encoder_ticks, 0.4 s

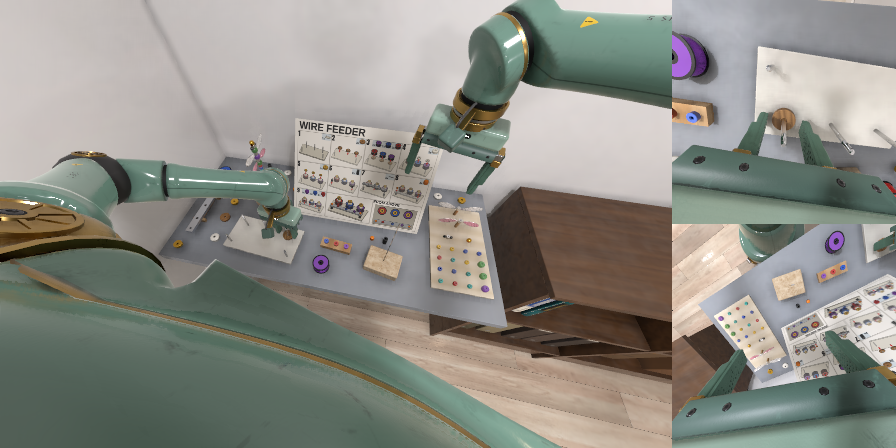R joints 109 10 -105 82 -103 96 -140, 475 -9 324, 0 0 -100, 0 100 0, 110. L joints 42 62 -74 106 81 -81 75, 354 329 39, 0 0 -100, -9 100 0, 44. Torso joints 417. Base. Head 27 57. Camera 103 31 641, 48 24 -84, 45 -89 0
3287,2157,857,2982,881,3146,455,110,2526,2751,1210,3254,2970,1128,2906,44,417,0,0,2048,2351,2700

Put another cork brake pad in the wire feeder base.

3287,2157,857,2983,881,3146,455,110,2507,2749,1236,3256,2972,1114,2906,44,417,0,0,2048,2351,2700
